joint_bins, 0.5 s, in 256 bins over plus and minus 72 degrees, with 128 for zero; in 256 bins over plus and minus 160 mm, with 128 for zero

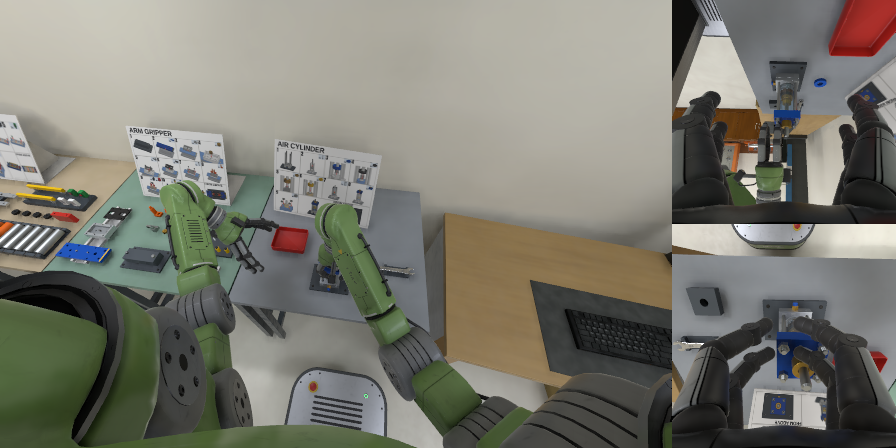R joints -37 -3 43 75 116 153 61, 418 58 163, 0 1 -100, -4 100 1, 20, tips 18 -18 146, 18 18 147, -18 18 147, -18 -18 146. L joints 34 -11 73 37 142 165 -96, 449 281 201, 0 -65 -76, 100 0 0, 126, tips 18 74 147, 18 -74 147, -18 -74 147, -18 74 147. Torso joints 827. Base. Camera 105 12 844, 58 8 -81, 14 -99 0

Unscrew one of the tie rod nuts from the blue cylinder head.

127 129 127 128 127 129 133 21 128 132 128 128 124 128 128 123 128 128 132 128 128 128 128 128 128 128 128 255 128 128 128 128 128 128 128 128 128 128 128 128 128 128 128 128
